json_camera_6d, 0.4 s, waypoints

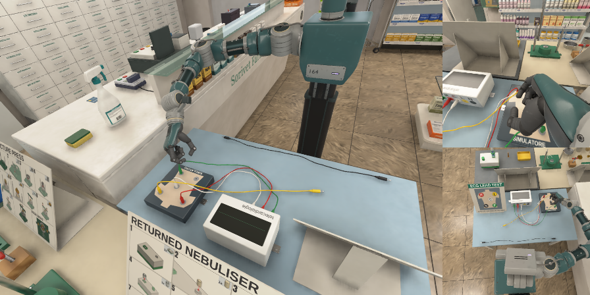R -115 43 752, 58 79 22, -58 59 -56, 11, tips 18 29 107, 18 65 107, 7 44 74, -10 40 66, -21 39 59. Base. Camera 669, -12 -75 -66
{"arm": {"position": [-0.115, 0.043, 0.752], "rotation": [0.571, -0.197, -0.797, -0.583, 0.587, -0.562], "gripper": 0.011, "thumb": [0.018, 0.029, 0.107], "index": [0.018, 0.065, 0.107], "middle": [0.007, 0.044, 0.074], "ring": [-0.010, 0.040, 0.066], "little": [-0.021, 0.039, 0.059]}, "base": [0.000, 0.000, 0.000]}

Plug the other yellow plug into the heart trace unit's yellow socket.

{"arm": {"position": [0.044, 0.049, 0.735], "rotation": [0.689, -0.236, -0.685, -0.435, 0.621, -0.652], "gripper": 0.011, "thumb": [0.018, 0.029, 0.107], "index": [0.018, 0.065, 0.107], "middle": [0.007, 0.044, 0.074], "ring": [-0.010, 0.040, 0.065], "little": [-0.021, 0.039, 0.059]}, "base": [0.000, 0.000, 0.000]}
